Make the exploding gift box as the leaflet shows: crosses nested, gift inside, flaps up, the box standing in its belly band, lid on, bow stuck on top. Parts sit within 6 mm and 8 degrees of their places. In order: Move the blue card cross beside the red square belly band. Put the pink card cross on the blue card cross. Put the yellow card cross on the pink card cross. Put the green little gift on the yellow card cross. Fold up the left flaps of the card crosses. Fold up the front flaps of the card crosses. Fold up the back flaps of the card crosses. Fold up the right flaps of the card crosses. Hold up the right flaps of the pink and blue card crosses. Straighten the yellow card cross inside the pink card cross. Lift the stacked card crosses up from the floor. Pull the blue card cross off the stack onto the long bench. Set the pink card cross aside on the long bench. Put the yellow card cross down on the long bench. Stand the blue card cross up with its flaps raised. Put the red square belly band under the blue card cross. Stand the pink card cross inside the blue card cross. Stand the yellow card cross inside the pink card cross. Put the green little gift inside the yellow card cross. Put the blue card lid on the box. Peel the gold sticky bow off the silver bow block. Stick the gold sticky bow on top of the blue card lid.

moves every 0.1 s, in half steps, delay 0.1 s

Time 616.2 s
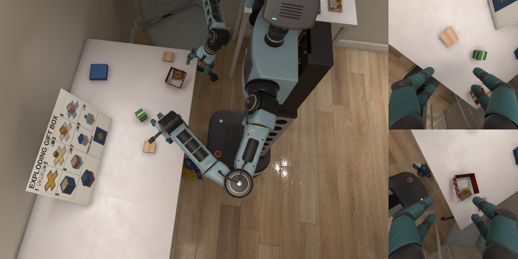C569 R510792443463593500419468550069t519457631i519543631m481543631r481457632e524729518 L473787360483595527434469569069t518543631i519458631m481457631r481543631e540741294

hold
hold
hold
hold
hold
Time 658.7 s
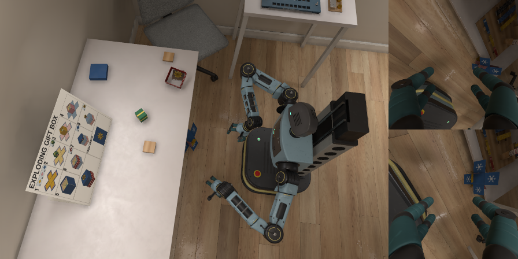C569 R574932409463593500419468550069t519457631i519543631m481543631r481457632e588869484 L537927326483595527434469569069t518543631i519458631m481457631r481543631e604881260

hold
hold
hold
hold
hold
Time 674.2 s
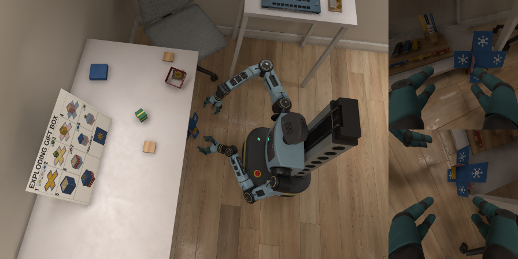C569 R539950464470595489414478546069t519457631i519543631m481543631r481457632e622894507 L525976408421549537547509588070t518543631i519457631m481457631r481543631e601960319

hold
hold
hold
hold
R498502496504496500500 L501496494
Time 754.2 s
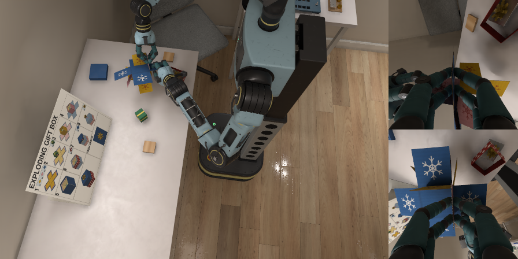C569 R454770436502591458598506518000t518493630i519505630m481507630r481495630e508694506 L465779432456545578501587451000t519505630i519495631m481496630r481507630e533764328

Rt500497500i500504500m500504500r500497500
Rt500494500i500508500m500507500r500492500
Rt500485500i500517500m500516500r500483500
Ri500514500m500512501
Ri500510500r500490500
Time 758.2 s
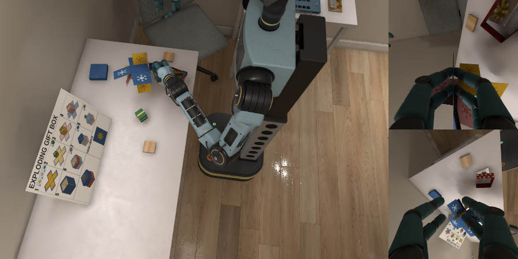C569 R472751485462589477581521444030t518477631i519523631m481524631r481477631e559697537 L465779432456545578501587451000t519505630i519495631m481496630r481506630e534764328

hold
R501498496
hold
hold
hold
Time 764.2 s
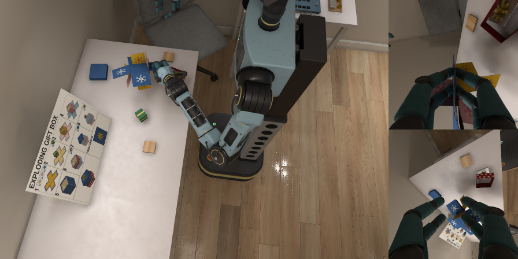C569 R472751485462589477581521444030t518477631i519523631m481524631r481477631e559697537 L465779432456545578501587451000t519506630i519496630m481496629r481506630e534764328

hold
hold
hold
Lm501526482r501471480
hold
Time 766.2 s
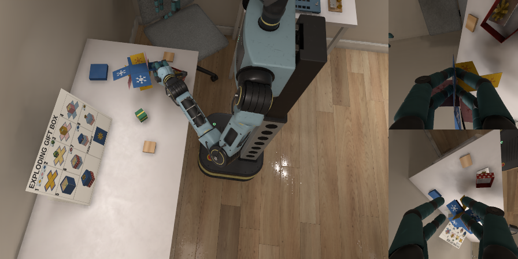C569 R472751485462589477581521444030t518477631i519523631m481524631r481477631e559697537 L465779432456545578501587451000t519506630i519496630m481496630r481506630e534764328

hold
Li501531476m501526482r501471479
hold
hold
hold
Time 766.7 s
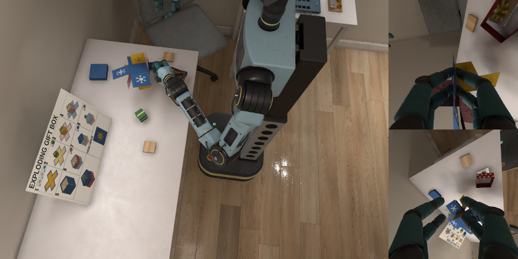C569 R472751485462589477581521444030t518477631i519523631m481524631r481477631e559697537 L465779432456545578501587451000t519506630i519496630m481496630r481506630e534764328

hold
hold
hold
hold
hold
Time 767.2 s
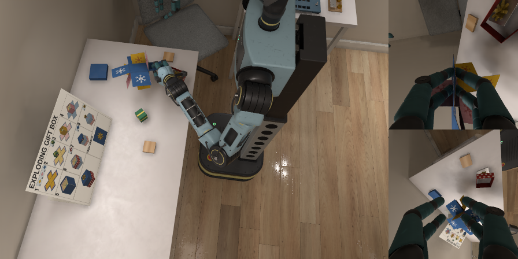C569 R472751485462589477581521444030t518477631i519523631m481524631r481477631e559697537 L465779432456545578501587451000t519506630i519496630m481495630r481506630e534764328

hold
hold
hold
hold
hold
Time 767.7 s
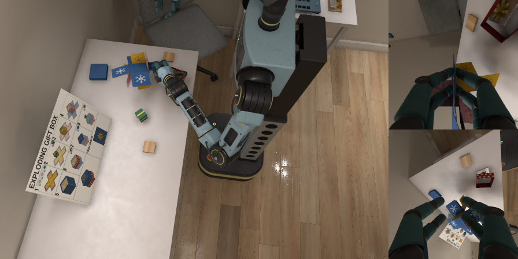C569 R472751485462589477581521444030t518477631i519523631m481524631r481477631e559697537 L465779432456545578501587451000t519506630i519496630m481495630r481506630e534764328

hold
hold
hold
hold
hold
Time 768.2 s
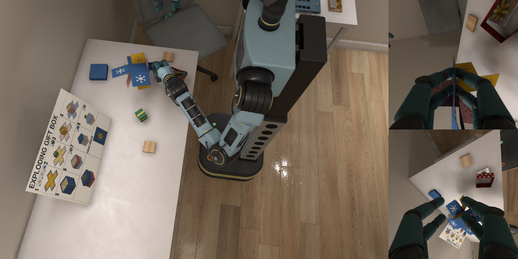C569 R472751485462589477581521444030t518477631i519523631m481524631r481477631e559697537 L465779432456545578501587451000t519506630i519496630m481495630r481506630e534764328

hold
hold
hold
hold
Li501531477m501527482r501472481
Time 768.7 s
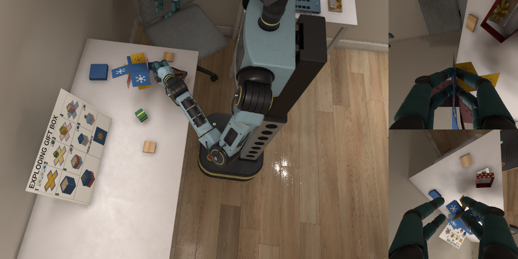C569 R472751485462589477581521444030t518477631i519523631m481524631r481477631e559697537 L465779432456545578501587451000t519506630i519496630m481495630r481506630e534764328

hold
hold
hold
hold
hold
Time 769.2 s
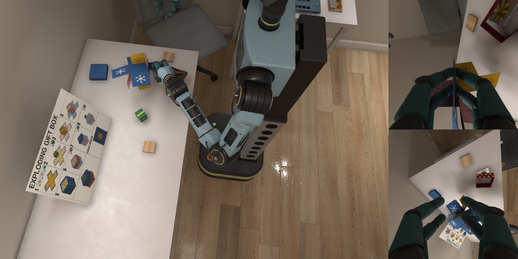C569 R472751485462589477581521444030t518477631i519523631m481524631r481477631e559697537 L465779432456545578501587451000t519506630i519496630m481495630r481506630e534764328

hold
hold
hold
hold
hold
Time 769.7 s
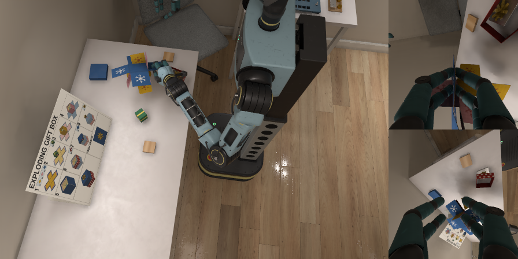C569 R472751485462589477581521444030t518477631i519523631m481524631r481477631e559697537 L465779432456545578501587451000t519506630i519496630m481495630r481506630e534764328

hold
hold
hold
hold
hold
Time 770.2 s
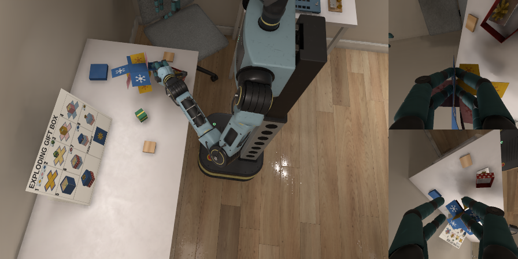C569 R472751485462589477581521444030t518477631i519523631m481524631r481477631e559697537 L465779432456545578501587451000t519506630i519496630m481495630r481506630e534764328

hold
hold
hold
hold
Lt499480488i501531477m501527481r501472481
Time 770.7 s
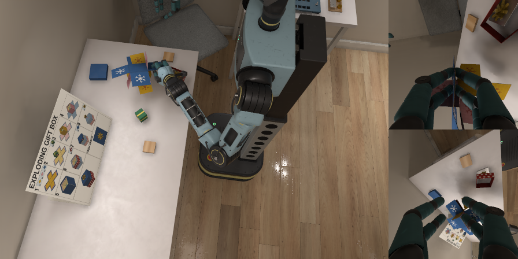C569 R472751485462589477581521444030t518477631i519523631m481524631r481477631e559697537 L465779432456545578501587451000t519506630i519496630m481495630r481506630e534764328

hold
hold
hold
hold
hold
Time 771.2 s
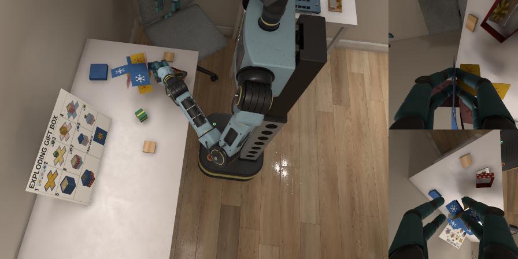C569 R472751485462589477581521444030t518477631i519523631m481524631r481477631e559697537 L465779432456545578501587451000t518506630i519496630m481495630r481506630e534764328

hold
hold
hold
hold
hold
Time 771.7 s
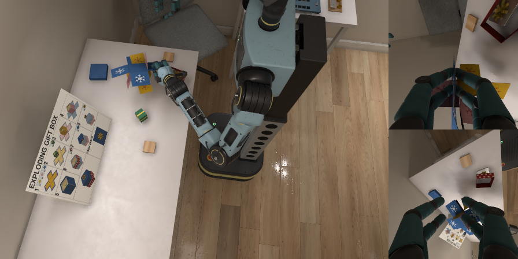C569 R472751485462589477581521444030t518477631i519523631m481524631r481477631e559697537 L465779432456545578501587451000t517506630i519496630m481495630r481506630e534764328

hold
hold
hold
hold
hold
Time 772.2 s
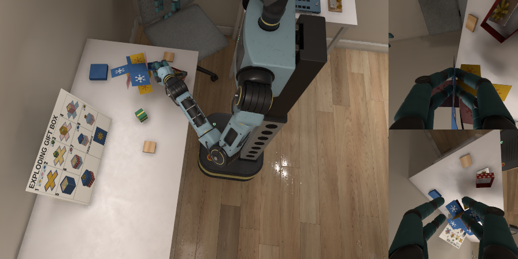C569 R472751485462589477581521444030t518477631i519523631m481524631r481477631e559697537 L465779432456545578501587451000t517506630i519496630m481495630r481506630e534764328

hold
hold
hold
hold
hold
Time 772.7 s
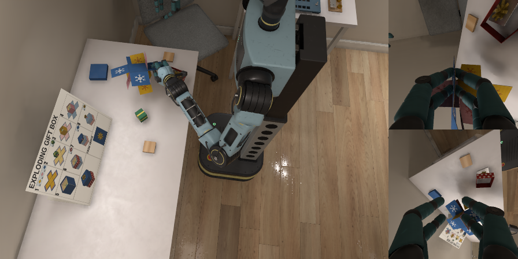C569 R472751485462589477581521444030t518477631i519523631m481524631r481477631e559697537 L465779432456545578501587451000t517506630i519496630m481495630r481506630e534764328

hold
hold
hold
Lt501480488
hold
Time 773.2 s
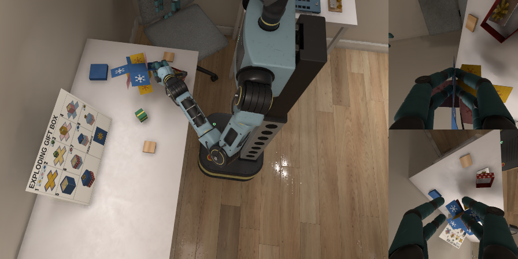C569 R472751485462589477581521444030t518477631i519523631m481524631r481477631e559697537 L465779432456545578501587451000t517506630i519496630m481495630r481506630e534764328

hold
hold
hold
hold
hold
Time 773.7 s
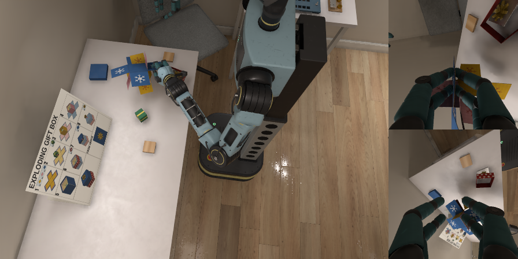C569 R472751485462589477581521444030t518477631i519523631m481524631r481477631e559697537 L465779432456545578501587451000t518506630i519496630m481495630r481506630e534764328

hold
hold
hold
hold
hold
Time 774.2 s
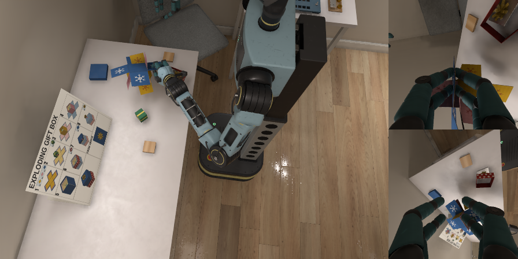C569 R472751485462589477581521444030t518477631i519523631m481524631r481477631e559697537 L465779432456545578501587451000t518506630i519496630m481495630r481506630e534764328

hold
hold
Lm500528480
hold
hold
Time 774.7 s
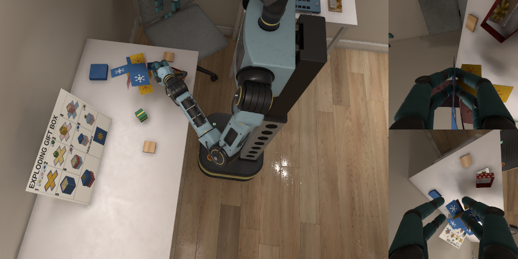C569 R472751485462589477581521444030t518477631i519523631m481524631r481477631e559697537 L465779432456545578501587451000t518506630i519496630m481495630r481506630e534764328

hold
hold
hold
hold
hold
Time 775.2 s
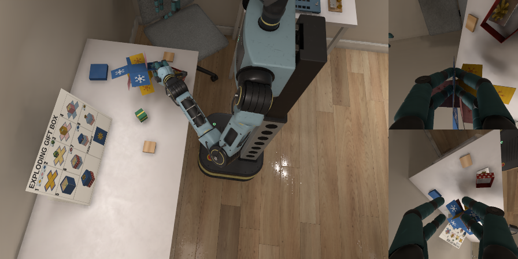C569 R472751485462589477581521444030t518477631i519523631m481524631r481477631e559697537 L465779432456545578501587451000t518506630i519496630m481495630r481506630e534764328

hold
hold
hold
hold
hold
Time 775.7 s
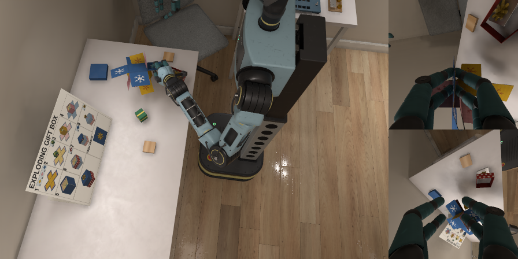C569 R472751485462589477581521444030t518477631i519523631m481524631r481477631e559697537 L465779432456545578501587451000t518506630i519496630m481495630r481506630e534764328

hold
hold
hold
hold
hold
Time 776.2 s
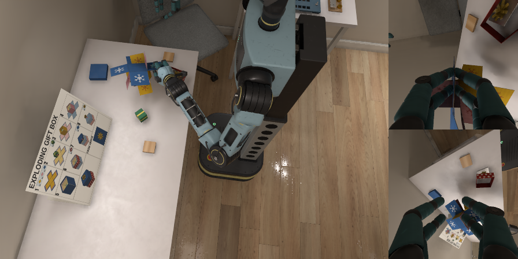C569 R472751485462589477581521444030t518477631i519523631m481524631r481477631e559697537 L465779432456545578501587451000t518506630i519496630m481495630r481506630e534764328

hold
hold
hold
hold
hold
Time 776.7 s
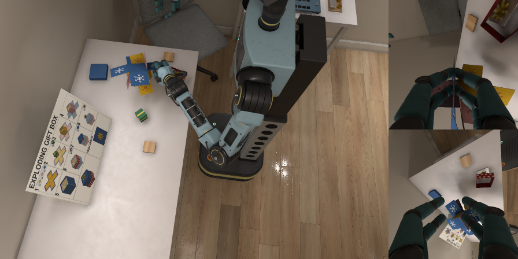C569 R472751485462589477581521444030t518477631i519523631m481524631r481477631e559697537 L465779432456545578501587451000t518506630i519496630m481495630r481506630e534764328

Lt501480489i499530478m499528481r499472481
Li499530478m499528480r499472481
hold
hold
hold
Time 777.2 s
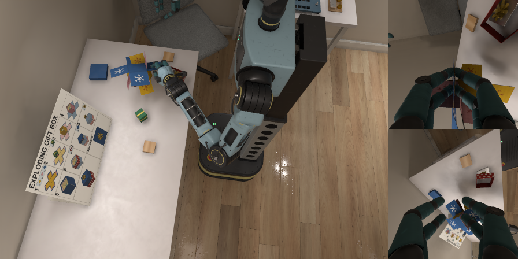C569 R472751485462589477581521444030t518477631i519523631m481524631r481477631e559697537 L465779432456545578501587451000t519505630i519496630m481495630r481506630e534764328

hold
hold
hold
hold
hold
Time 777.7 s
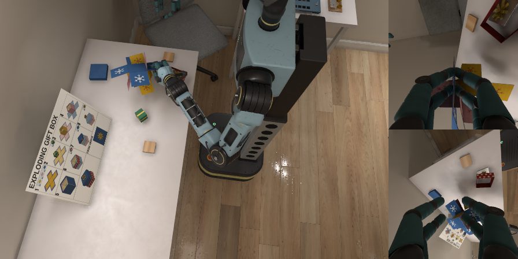C569 R472751485462589477581521444030t518477631i519523631m481524631r481477631e559697537 L465779432456545578501587451000t519505630i519496630m481495630r481506630e534764328

hold
hold
hold
hold
hold
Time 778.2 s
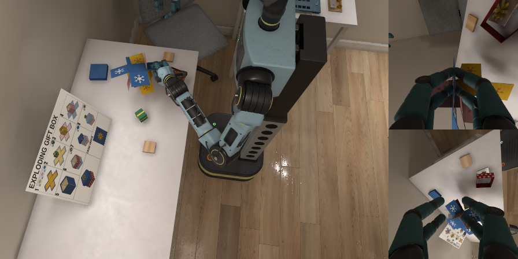C569 R472751485462589477581521444030t518477631i519523631m481524631r481477631e559697537 L465779432456545578501587451000t519505630i519496630m481495630r481506630e534764328

hold
hold
hold
hold
hold
